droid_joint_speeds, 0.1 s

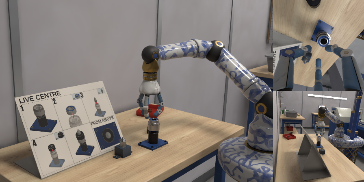R joints 12 54 84 89 -53 86 -103, 456 281 1008, 0 0 -100, -100 7 0, 44, tips 0 -31 146, 26 15 146, -26 15 146. Torso joints 504. Base. Camera -417 1337 1445, 65 -72 -24, -74 -67 2

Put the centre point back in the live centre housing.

[-0.75, 0.16, -0.25, -0.77, -0.09, 0.22, -0.01, 0.66, 0.000, 0.000, 0.000, 0.000, 0.000, 0.000, 0.000, 0.000, 0.000, -0.013, 0.000, 0.000, 0.00]
